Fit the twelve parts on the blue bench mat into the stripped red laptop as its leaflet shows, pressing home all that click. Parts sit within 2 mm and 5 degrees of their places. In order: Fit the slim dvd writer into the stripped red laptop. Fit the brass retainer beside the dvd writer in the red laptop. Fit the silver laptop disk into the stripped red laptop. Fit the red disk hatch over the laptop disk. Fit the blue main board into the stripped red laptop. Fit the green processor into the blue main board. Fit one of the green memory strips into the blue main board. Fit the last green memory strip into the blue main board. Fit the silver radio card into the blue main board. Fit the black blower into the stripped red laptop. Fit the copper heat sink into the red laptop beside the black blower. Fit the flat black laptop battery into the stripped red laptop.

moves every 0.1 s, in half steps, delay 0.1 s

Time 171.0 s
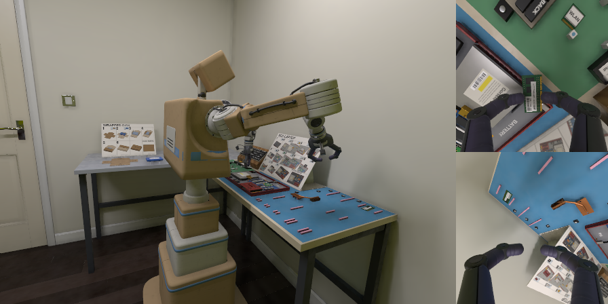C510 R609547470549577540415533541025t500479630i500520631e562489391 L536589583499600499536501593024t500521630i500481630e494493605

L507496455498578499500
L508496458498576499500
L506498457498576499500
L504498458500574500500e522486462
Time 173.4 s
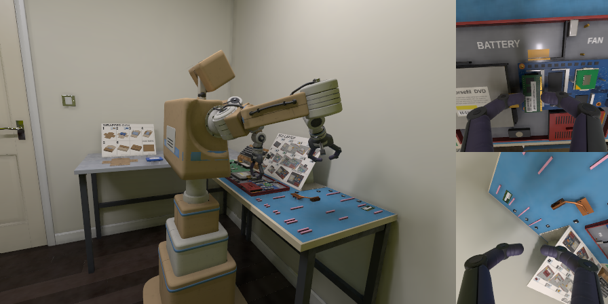C510 R609547470549577540415533541025t500479630i500520631e562489391 L546593541499600499545500411024t500521630i500481630e510490572

hold
hold
hold
L497500501
L499504502
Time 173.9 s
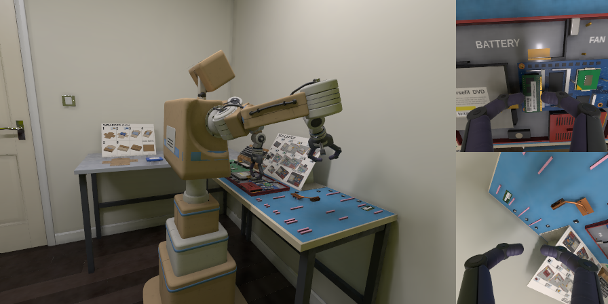C510 R609547470549577540415533541025t500479630i500520631e562489391 L546594541499600499545500411024t500521630i500481630e511491572

L500506500498500499500
L500506500
L497506501
L496504500
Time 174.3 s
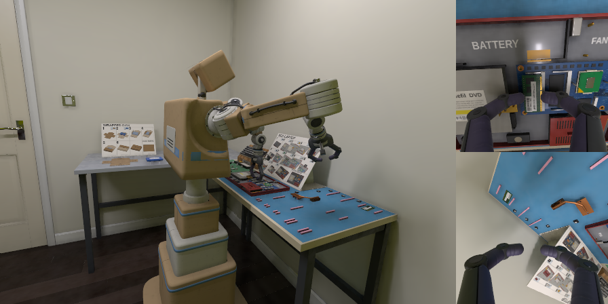C510 R609547470549577540415533541025t500479630i500520631e562489391 L546595541499600498545499411024t500521630i500481630e511492572

L497498501
L496496500
hold
hold
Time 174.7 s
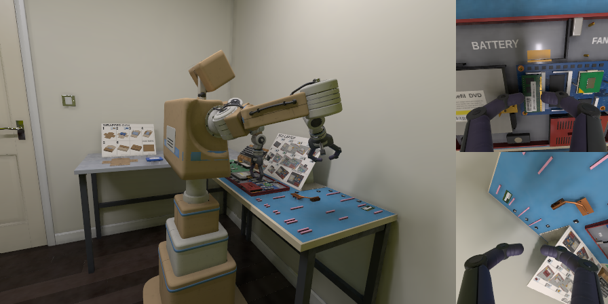C510 R609547470549577540415533541025t500479630i500520631e562489391 L546595541499600498545499411024t500521630i500481630e511492572

L497498501
hold
Lt500496498i500506498
Lt500498499i500502499
Lt500501500i500499500
Lt500503500i500497500
